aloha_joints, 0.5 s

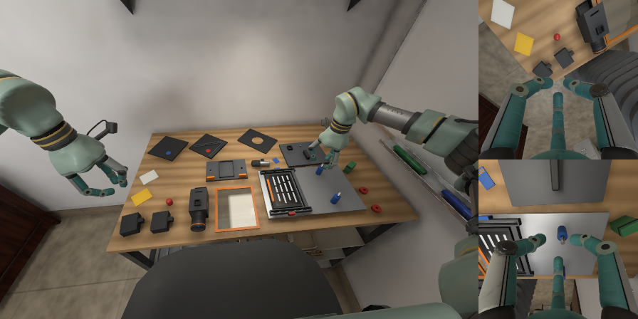R joints 87 54 -93 84 -122 102 -61, 539 -379 876, 0 1 -100, -51 -86 -1, 44, tips 0 -31 147, 25 15 147, -25 15 147. L joints 104 65 -92 120 -108 106 -68, 403 284 998, 0 -18 -98, 0 -98 18, 20, tips 0 18 147, 16 -9 147, -15 -9 147. Torso joints 329. Base. Head -6 46. Camera 106 -8 1365, 69 -7 -72, -10 -100 0
[1.816, 1.138, -1.607, 2.094, -1.881, 1.853, -1.189, 0.14, 0.000, 0.018, 0.147, 0.016, -0.009, 0.147, -0.015, -0.009, 0.147, 1.524, 0.937, -1.621, 1.462, -2.137, 1.777, -1.058, 0.31, 0.000, -0.031, 0.147, 0.025, 0.015, 0.147, -0.025, 0.015, 0.147, 0.329, 0.000, 0.000, 0.000, -0.100, 0.799]

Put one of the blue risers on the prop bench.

[1.816, 1.138, -1.607, 2.094, -1.881, 1.854, -1.189, 0.14, 0.000, 0.018, 0.147, 0.015, -0.009, 0.147, -0.016, -0.009, 0.147, 1.438, 0.936, -1.616, 1.419, -2.132, 1.682, -1.072, 0.31, 0.000, -0.031, 0.147, 0.026, 0.015, 0.147, -0.026, 0.015, 0.147, 0.329, 0.000, 0.000, 0.000, -0.100, 0.796]
